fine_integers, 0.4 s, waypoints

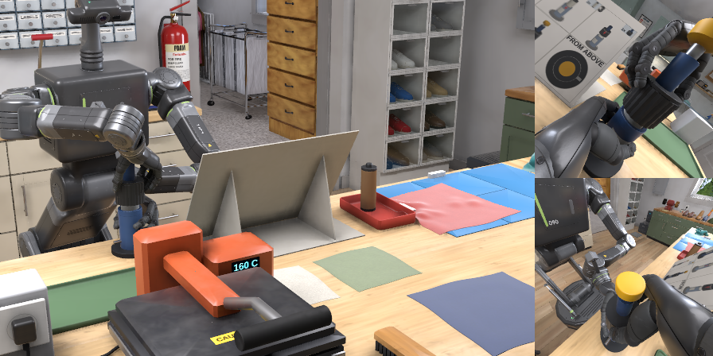R 497 -153 1011, -44 -15 -89, -26 97 -4, 58, tips 15 10 124, 21 82 125, 4 83 125, -13 78 122, -28 78 109. L 504 -167 907, 51 -81 -28, -85 -53 0, 40, tips 15 -20 124, 23 -74 125, 4 -77 125, -12 -80 121, -27 -88 110. Base. Camera 1957 -902 1539, -74 59 -31, 62 78 0
49718,-15285,101073,3346,-26465,1389,5781,1484,971,12441,2120,8187,12543,371,8317,12549,-1253,7766,12184,-2777,7776,10936,50403,-16705,90692,18698,-10396,14007,3986,1531,-2035,12403,2278,-7350,12534,385,-7693,12483,-1156,-8004,12119,-2721,-8752,10973,0,0,0

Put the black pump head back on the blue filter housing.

49627,-14769,100145,3122,-26494,2301,4276,1582,4066,11844,2056,6576,12344,410,7213,12350,-1178,7389,12088,-2772,7763,10937,50410,-16560,90278,18763,-10404,13952,2483,1365,-5540,11202,2082,-5344,12023,373,-6501,12183,-1161,-7420,12051,-2743,-8860,10972,2,-6,-1
